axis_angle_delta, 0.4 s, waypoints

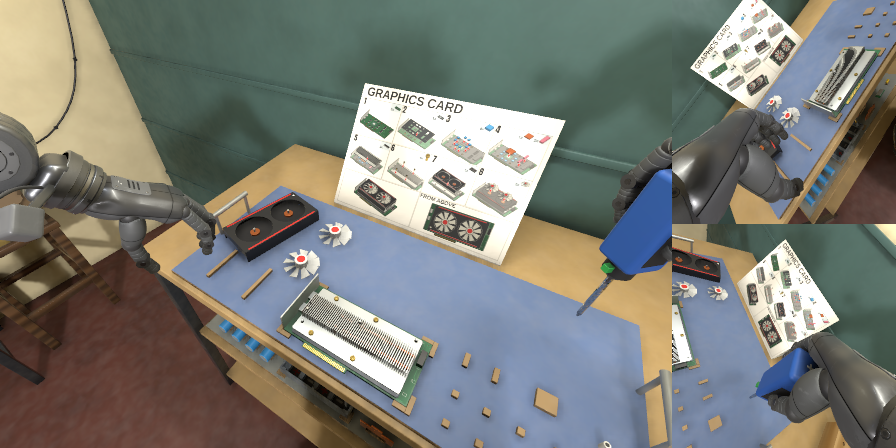R 412 -264 298, -3 6 -100, 97 26 -1, 36, tips 15 21 124, 20 72 125, 3 73 125, -12 64 121, -28 67 109. L 412 290 182, 0 0 -100, -65 76 0, 58, tips 15 -10 124, 21 -83 126, 4 -83 125, -12 -84 122, -27 -85 109. Base. Camera 145 13 517, 73 12 -67, 14 -99 -2

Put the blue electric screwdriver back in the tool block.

right position: 2.7 -11.0 0.1; rotation: -0.01 -0.01 -1.00 3.9; gripper: 2.1; thumb: 0.2 3.5 -1.2; index: 0.0 -2.1 -0.6; middle: 0.1 -1.2 -0.4; ring: 0.1 -0.1 0.0; little: 0.0 0.0 0.0
left position: 0.0 0.0 0.0; gripper: 5.8; thumb: 0.0 0.0 0.0; index: 0.0 -0.1 0.0; ring: 0.0 0.0 0.0; little: 0.0 0.0 0.0
base: 0.0 0.0 0.0
